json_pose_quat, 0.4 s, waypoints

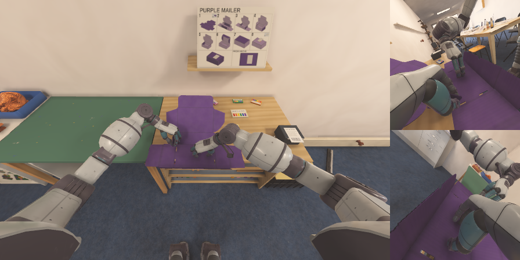R 511 -45 824, 14 2 -99, 1 100 2, 48, tips 21 24 153, 30 93 155, 6 92 154. L 572 130 857, -19 -15 -97, 4 99 -16, 0, tips 21 -48 152, 28 -64 153, 6 -66 154. Base. Head 0 50. Camera 101 0 1544, 64 0 -77, 0 -100 0
{"right": {"position": [0.511, -0.045, 0.824], "rotation": [0.070, 0.006, 0.997, 0.010], "gripper": 0.048, "thumb": [0.021, 0.024, 0.153], "index": [0.030, 0.093, 0.155], "middle": [0.006, 0.092, 0.154]}, "left": {"position": [0.572, 0.130, 0.857], "rotation": [0.094, -0.028, -0.992, 0.080], "gripper": 0.000, "thumb": [0.021, -0.048, 0.152], "index": [0.028, -0.064, 0.153], "middle": [0.006, -0.066, 0.154]}, "base": [0.000, 0.000, 0.000], "head": [-0.001, 0.874]}

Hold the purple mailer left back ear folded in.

{"right": {"position": [0.511, -0.046, 0.810], "rotation": [0.067, 0.007, 0.998, 0.016], "gripper": 0.054, "thumb": [0.025, 0.019, 0.154], "index": [0.030, 0.096, 0.155]}, "left": {"position": [0.562, 0.118, 0.842], "rotation": [-0.046, 0.015, -0.997, 0.054], "thumb": [0.025, -0.076, 0.139], "index": [0.029, -0.048, 0.145], "middle": [0.007, -0.054, 0.148]}}
